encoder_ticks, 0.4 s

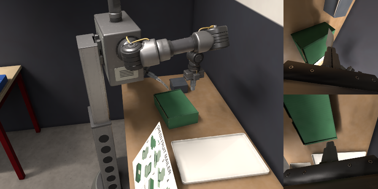R joints 98 10 -116 109 -65 0 97, 452 -90 1019, -1 -1 -100, 100 0 -1, 0. L joints 18 60 -104 137 54 -27 -53, 316 209 959, 72 -48 -51, 59 2 81, 0. Torso joints 881. Base. Camera -151 -1258 1835, 20 81 -55, 96 -27 -5
3162,2167,730,3284,1312,2050,3147,0,2250,2734,860,3605,2667,1738,1450,0,881,0,0,2048

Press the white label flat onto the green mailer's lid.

3161,2170,730,3287,1313,2047,3147,0,2193,2643,905,3633,2766,1678,1294,0,881,0,0,2048
